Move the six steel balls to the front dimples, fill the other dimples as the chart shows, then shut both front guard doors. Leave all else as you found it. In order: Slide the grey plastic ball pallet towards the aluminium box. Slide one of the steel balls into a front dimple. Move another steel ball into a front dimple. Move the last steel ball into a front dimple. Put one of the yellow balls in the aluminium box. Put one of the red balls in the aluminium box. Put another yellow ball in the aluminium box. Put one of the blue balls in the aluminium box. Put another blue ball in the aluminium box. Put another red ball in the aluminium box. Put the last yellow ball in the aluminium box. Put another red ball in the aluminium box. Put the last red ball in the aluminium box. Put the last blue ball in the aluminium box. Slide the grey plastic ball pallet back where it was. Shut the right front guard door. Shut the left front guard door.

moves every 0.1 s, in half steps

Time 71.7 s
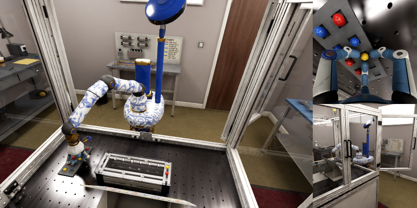C531 R390705412500600500535500406026t500479633i518510633m482511632e430601469

Rt500505500
Rt500504500i496498500m504498500
Rt500504500i495498500m504497500
Rt500499500i498499500
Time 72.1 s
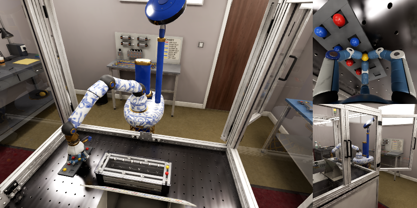C531 R390705412500600500535500406015t500485633i514508633m487508632e430601469

Ri500500499m504497500
Rt500501499i498499498m501499499
Rt500505498i495497497m503499497
Ri494497497m503499497
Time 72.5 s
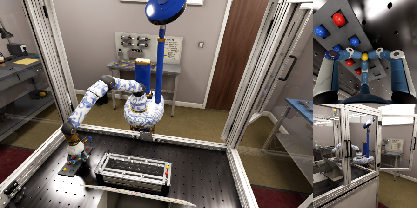C531 R390705412500600500535500407014t500484632i513508632m488507632e430601469

hold
R500492500
R500480500i496496497m504498498
R500462500
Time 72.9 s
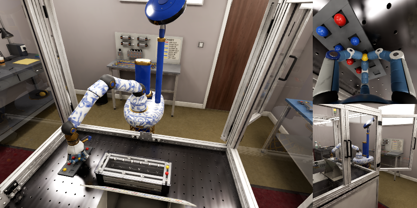C531 R390703412500600500535500407013t500485632i513508632m488507632e430600470

R503444500500496500500
R511424498500494500500t500504497i495496497
R524410495500492500500
R548412488500490500500m504497497
